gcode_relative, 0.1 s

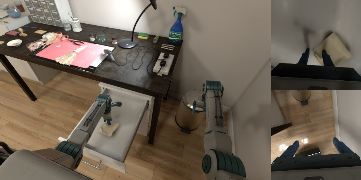R 713 -168 670, -1 -16 -99, -14 -98 16, 110. L 567 392 506, -3 -2 -100, -83 -55 3, 40. Head 21 46. Camera 130 30 1371, 65 25 -72, 36 -93 0

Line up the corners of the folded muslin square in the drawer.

T2 G91 G1 X-0.3 Y-0.6 Z-1.0 A0.0 B0.0 C0.0 S33.8
